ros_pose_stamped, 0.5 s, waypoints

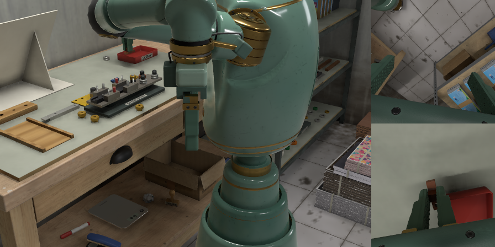R 436 -488 94, 0 1 -100, 82 -58 -1, 12. L 184 577 276, 0 0 -100, 0 100 0, 110. Base. Camera 181 1317 638, 2 -90 -43, -100 -1 -1
right_pose: {position: {x: 0.4358, y: -0.4879, z: 0.0940}, orientation: {x: -0.888, y: -0.460, z: -0.004, w: 0.006}}
right_gripper: {position: 0.0118}
left_pose: {position: {x: 0.1843, y: 0.5772, z: 0.2762}, orientation: {x: 0.000, y: -1.000, z: 0.000, w: 0.000}}
left_gripper: {position: 0.1100}
base: {forward: 0.0000, left: 0.0000, turn_left: 0.000}

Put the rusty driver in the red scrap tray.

right_pose: {position: {x: 0.4263, y: -0.5863, z: 0.0832}, orientation: {x: -0.888, y: -0.460, z: -0.006, w: 0.002}}
right_gripper: {position: 0.0003}
base: {forward: 0.0001, left: 0.0000, turn_left: 0.000}
